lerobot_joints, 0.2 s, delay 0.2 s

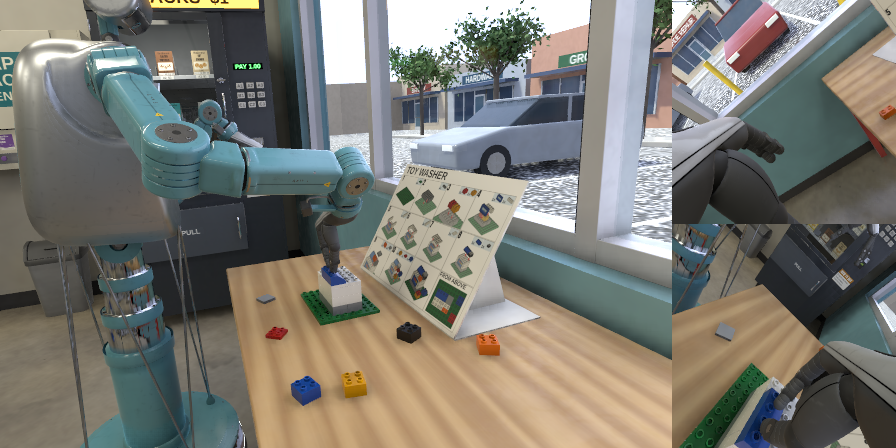R joints 12 60 -10 82 98 -80 -89, 379 -429 103, 0 0 -100, 16 99 0, 6, tips 17 31 124, 16 60 124, 7 44 74. L joints 18 -7 -27 137 -19 -115 14, 395 105 242, 0 0 -100, -100 0 0, 96, tips 15 12 123, 21 -106 124, 4 -106 125. Torso joints 318. Base. Camera 24 -1159 385, 44 87 -24, 88 -47 -7
{"right_j1.pos": 12.2, "right_j2.pos": 60.2, "right_j3.pos": -10.1, "right_j4.pos": 82.0, "right_j5.pos": 98.2, "right_j6.pos": -79.9, "right_j7.pos": -88.8, "right_grip.pos": 6, "right_thumb_x.pos": 16.9, "right_thumb_y.pos": 31.1, "right_thumb_z.pos": 123.5, "right_index_x.pos": 15.8, "right_index_y.pos": 60.2, "right_index_z.pos": 124.2, "right_middle_x.pos": 6.5, "right_middle_y.pos": 44.0, "right_middle_z.pos": 74.0, "left_j1.pos": 18.1, "left_j2.pos": -6.7, "left_j3.pos": -27.0, "left_j4.pos": 136.9, "left_j5.pos": -18.7, "left_j6.pos": -115.1, "left_j7.pos": 14.3, "left_grip.pos": 100, "left_thumb_x.pos": 15.2, "left_thumb_y.pos": 12.0, "left_thumb_z.pos": 123.1, "left_index_x.pos": 21.2, "left_index_y.pos": -105.7, "left_index_z.pos": 124.2, "left_middle_x.pos": 4.1, "left_middle_y.pos": -106.2, "left_middle_z.pos": 125.3, "t1.pos": 318.2, "forward.pos": 0.0, "left.pos": 0.0, "turn_left.pos": 0.0}

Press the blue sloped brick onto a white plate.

{"right_j1.pos": 11.8, "right_j2.pos": 60.0, "right_j3.pos": -10.2, "right_j4.pos": 81.8, "right_j5.pos": 98.0, "right_j6.pos": -79.7, "right_j7.pos": -89.1, "right_grip.pos": 0, "right_thumb_x.pos": 15.8, "right_thumb_y.pos": 40.9, "right_thumb_z.pos": 121.7, "right_index_x.pos": 16.7, "right_index_y.pos": 53.8, "right_index_z.pos": 122.2, "right_middle_x.pos": 6.5, "right_middle_y.pos": 43.9, "right_middle_z.pos": 71.0, "left_j1.pos": 18.4, "left_j2.pos": -6.8, "left_j3.pos": -27.0, "left_j4.pos": 136.9, "left_j5.pos": -18.7, "left_j6.pos": -115.3, "left_j7.pos": 14.2, "left_grip.pos": 100, "left_thumb_x.pos": 15.2, "left_thumb_y.pos": 12.0, "left_thumb_z.pos": 123.1, "left_index_x.pos": 21.2, "left_index_y.pos": -105.7, "left_index_z.pos": 124.2, "left_middle_x.pos": 4.1, "left_middle_y.pos": -106.2, "left_middle_z.pos": 125.3, "t1.pos": 317.4, "forward.pos": 0.0, "left.pos": -0.2, "turn_left.pos": 0.0}
